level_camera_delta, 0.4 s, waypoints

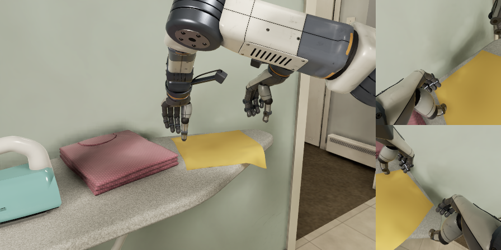R 188 246 792, 0 100 2, -48 -1 88, 45, tips 15 17 125, 21 77 126, 4 77 125, -12 78 122, -28 80 109. L -26 282 773, -1 100 2, 15 2 -99, 43, tips 13 -19 124, 21 -77 125, 4 -77 125, -12 -77 122, -27 -80 109. Camera 1196, -2 32 95, 100 5 0

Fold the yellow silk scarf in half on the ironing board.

R469536469500503500501t500500500i500500500m500500500r500500500l500501500 L503502467498506500502t502502500i500500500r500500500l500500500
